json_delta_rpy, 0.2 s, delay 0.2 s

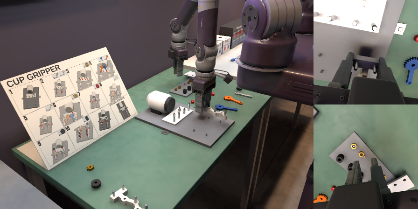R 548 -175 87, 1 0 -100, 86 -50 0, 22. L 308 15 59, -1 1 -100, -1 -100 -1, 47. Base. Camera -127 858 571, 54 -69 -47, -79 -61 -2

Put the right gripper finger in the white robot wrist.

{"right": {"position": {"x": 0.1, "y": 0.3, "z": 0.0}}, "left": {"grip": 0.39}}
